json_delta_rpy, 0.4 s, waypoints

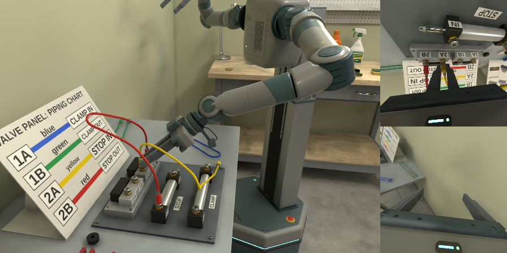R 423 -434 483, 76 14 -64, 30 -94 16, 128. L 737 475 88, 78 -14 -61, 18 98 1, 16. Base. Camera 839 1251 549, -28 -87 -41, -95 30 0

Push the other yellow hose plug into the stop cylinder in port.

{"right": {"position": {"x": -0.5, "y": 0.3, "z": 0.5}, "rotation": {"roll": 0.0, "pitch": -0.1, "yaw": 0.0}}, "left": {"position": {"x": -1.2, "y": -1.2, "z": -0.1}, "rotation": {"roll": -0.1, "pitch": 0.9, "yaw": -0.3}, "grip": 0.22}}
